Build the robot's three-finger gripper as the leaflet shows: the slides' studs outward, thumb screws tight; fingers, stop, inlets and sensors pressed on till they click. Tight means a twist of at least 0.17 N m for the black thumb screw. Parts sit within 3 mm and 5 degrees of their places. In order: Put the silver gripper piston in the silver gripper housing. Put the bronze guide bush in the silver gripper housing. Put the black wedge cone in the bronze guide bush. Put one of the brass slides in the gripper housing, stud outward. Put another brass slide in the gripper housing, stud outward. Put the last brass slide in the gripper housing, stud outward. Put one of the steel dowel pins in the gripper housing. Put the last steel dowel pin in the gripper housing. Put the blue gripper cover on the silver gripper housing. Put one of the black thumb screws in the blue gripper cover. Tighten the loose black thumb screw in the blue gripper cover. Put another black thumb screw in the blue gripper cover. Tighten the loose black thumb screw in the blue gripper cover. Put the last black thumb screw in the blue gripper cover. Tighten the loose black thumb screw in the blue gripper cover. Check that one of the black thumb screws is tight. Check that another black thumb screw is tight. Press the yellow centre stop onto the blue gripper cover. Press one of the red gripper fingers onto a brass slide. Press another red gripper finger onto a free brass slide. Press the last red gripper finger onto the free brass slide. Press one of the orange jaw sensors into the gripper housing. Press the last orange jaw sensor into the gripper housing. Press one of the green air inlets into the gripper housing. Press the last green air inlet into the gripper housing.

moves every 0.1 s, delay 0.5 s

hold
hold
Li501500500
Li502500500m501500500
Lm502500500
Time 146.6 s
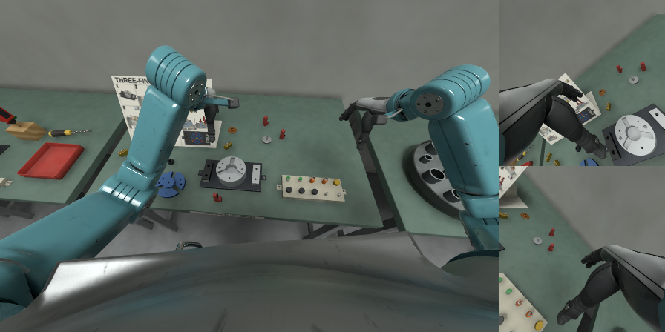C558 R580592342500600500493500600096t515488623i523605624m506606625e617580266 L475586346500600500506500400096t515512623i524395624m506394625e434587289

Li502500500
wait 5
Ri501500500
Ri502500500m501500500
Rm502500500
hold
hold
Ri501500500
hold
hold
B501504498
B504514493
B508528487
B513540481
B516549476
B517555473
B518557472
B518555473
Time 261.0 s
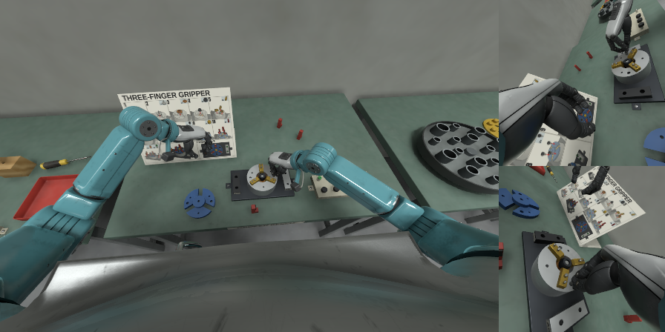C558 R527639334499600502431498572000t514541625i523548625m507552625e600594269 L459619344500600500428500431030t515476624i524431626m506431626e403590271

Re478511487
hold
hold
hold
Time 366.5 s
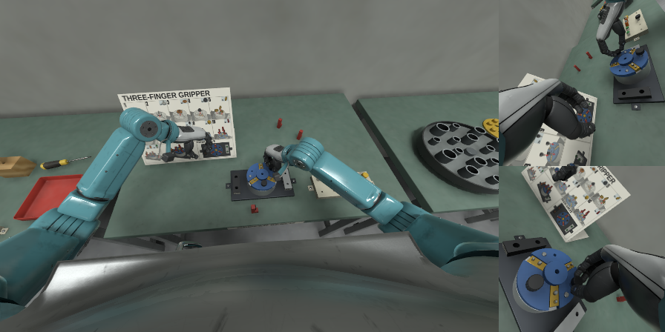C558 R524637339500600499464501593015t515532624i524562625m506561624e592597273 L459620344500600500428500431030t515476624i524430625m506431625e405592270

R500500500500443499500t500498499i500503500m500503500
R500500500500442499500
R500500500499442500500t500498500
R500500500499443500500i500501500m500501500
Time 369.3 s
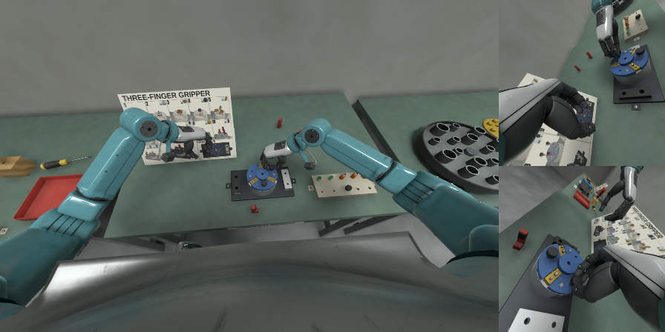C558 R524637340501600500406501534014t513533624i524563625m506560624e598585286 L459620344500600500428500431030t515476624i524430625m506431625e405592270

R497500500501522500500t504509498m500498499
Rt505508498i500497499m500499499
Ri499497499
Rt505508498
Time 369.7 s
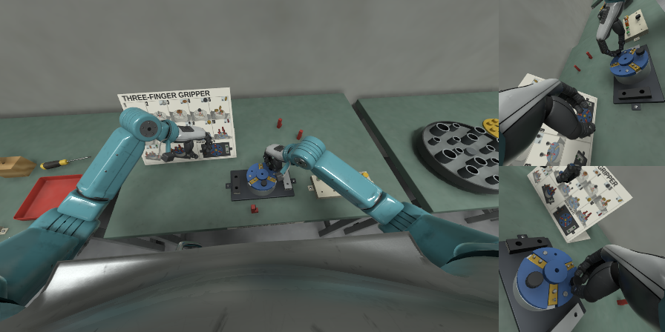C558 R524636339500600499460501592014t514532624i523563625m506559624e592597273 L459619344500600500428500431030t515476624i524430625m506431625e405592271

R497500501500501500500t503505499i499498500m500499500
R497501501500503500500t501502500i500499500
R498502500500504500500t500499500i501500500m500501500
R498502500500501500500t500499500i501502500m500502500
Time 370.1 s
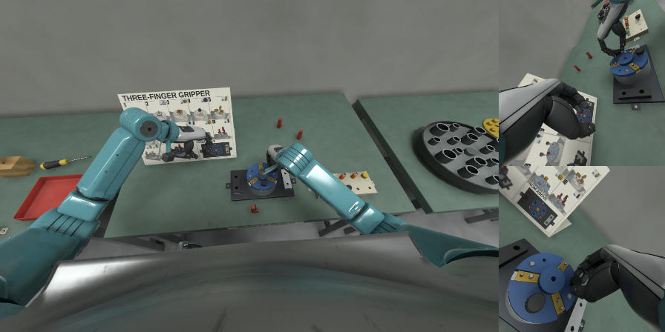C558 R524636339500600500489500599015t514532624i524563625m506560624e582603268 L459620344500600500428500431030t515476624i524430625m506431625e405592270

R498501500500502499500t500498500i500503500m500503500
R499501500500522499500t500498500i500503500m500503500
R499501500500534500500t500497500m500503500
R499500500500505500500e496501500
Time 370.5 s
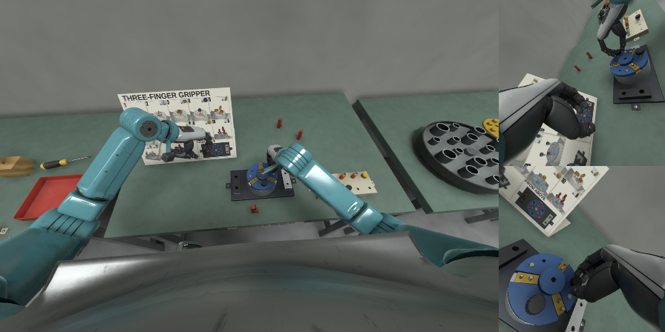C558 R524637339500600500491500600016t514531624i523563625m506560624e581603268 L459619344500600500428500431030t515476624i524430625m506431625e405592271

R500500500500466499500t501498500m500502501e536489508
R502500500500446499500m500502501
R501500500500442500500t501500500i500501500m501502501
R499500500499442501500
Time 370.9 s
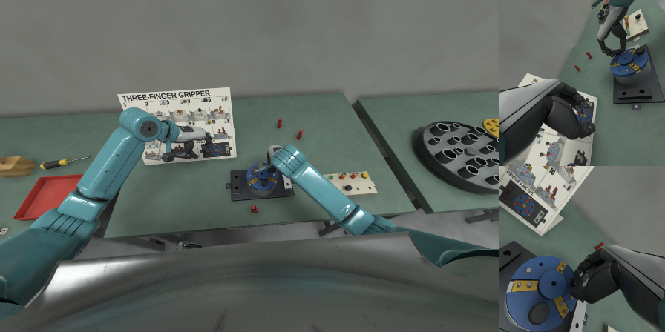C558 R524637339500600500511500599021t514528625i524566625m506563624e577605267 L459620344500600500428500431030t515476624i524430625m506431625e405592270

R500499500499443501500m501501500
R501499501499444501500m500501500
R502499501499444501500
R501499501499443501500
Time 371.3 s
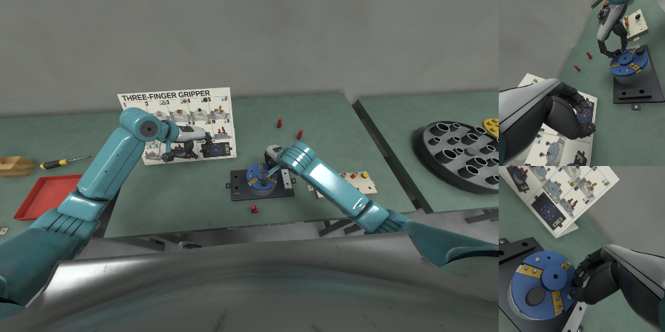C558 R524637339501600500466500594025t514526624i524566625m506566625e584602270 L459619344500600500428500431030t515476624i524430625m506431625e404592270

R499499500499442501500
R499500500500442501500
R499500500500442500500t500503500i500498500m500497500
R499500500500442500500t500506500i500496500m500495500
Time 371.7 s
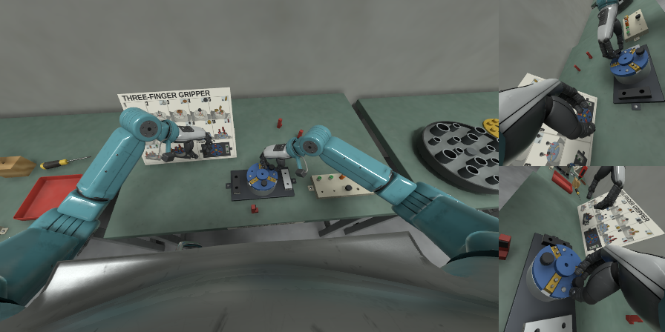C558 R524637339502600500408501539026t515526624i524567625m507567625e598589281 L459619344500600500428500431030t515476624i524430625m506431625e405592270

R500500500499443499500i500496500m500495500
R500500500500443499500t500501500i500501500m500499500
R500499500500450499500t500505498i499499499m500499499
R499499500500488499500t501511497i499497499m500497498
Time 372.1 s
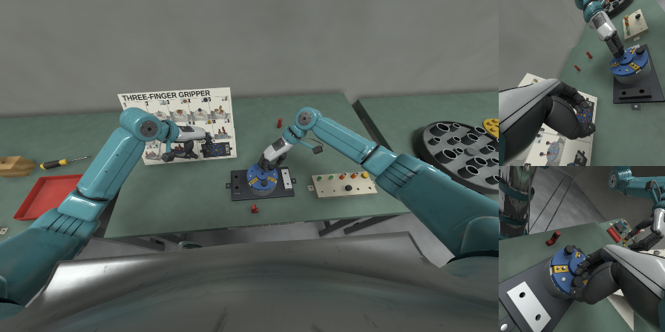C558 R524637339500600500409500458026t515526624i524567625m506567625e589581295 L459619344500600500428500431030t515476624i524430625m506431625e405592270

R500500500500530499500t501514495i499494498m500495497
R501501499501553499500t501518494i499493498m500493497
R501501499500558499500t502518494i499493498e553519475
R500500499500559500500t504519494i499492498m499494498
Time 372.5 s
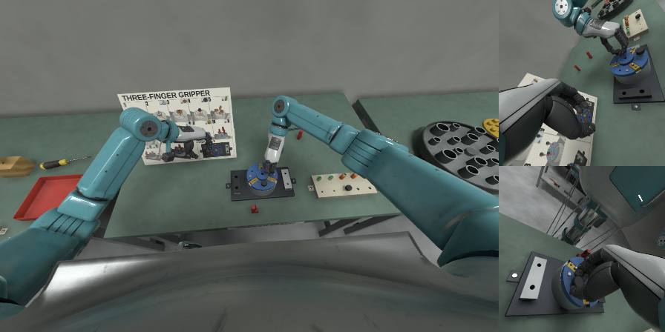C558 R524637339499600500468500405019t515529625i524564625m506563625e569574307 L459619344500600500428500431030t515476624i524430625m506431625e405591270

R500500499500559500500
R500500498500559500500
R500500498500558501500t505517494i499493498
R499500498501557501500t505515495i499494498m500495498
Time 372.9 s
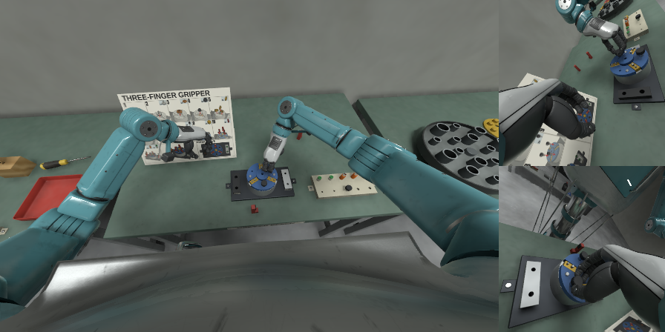C558 R523637339501600501434501425014t514532624i523562624m506560623e573576305 L459619344500600500428500431030t515476624i524430625m506431625e405592270

R498500498501556501500t504513496m500496499
R498500498501557501500t504512496i499495498
R498500499501558501500i499495499m500497499
R498500499501558501500
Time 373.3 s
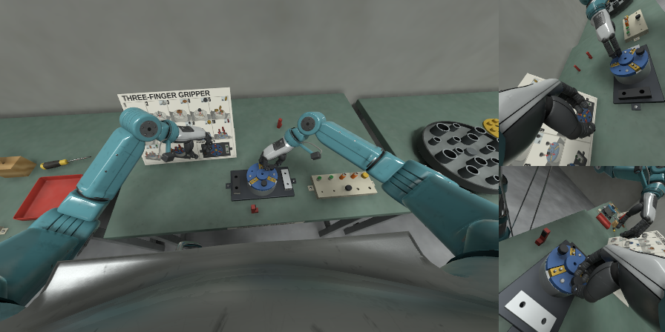C558 R524637339502600500400502500013t514533624i524562625m505560624e592583292 L459619344500600500428500431030t515476624i524430625m506431625e405592270

R498500500501559501500t504510497i499496499
R498500500501559500500t501504499i500498499m500499499
R498500500502554500500t500499500i500501500m500501500
R498500500502517500500
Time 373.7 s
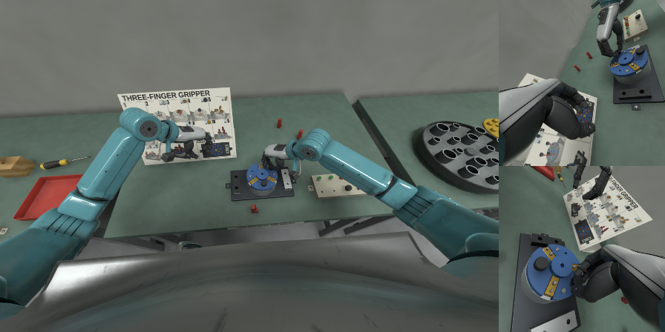C558 R524637339501600499431501572014t514533624i524562624m506560624e598590279 L459619344500600500428500431030t515476624i524430625m506431625e405592270

R498500501501474500500t501499500i500502500m500502500
R500500501500449500500t501498500i500503500m500502500
R501499500500443500500i500502500
R500499500500443501500i500499500
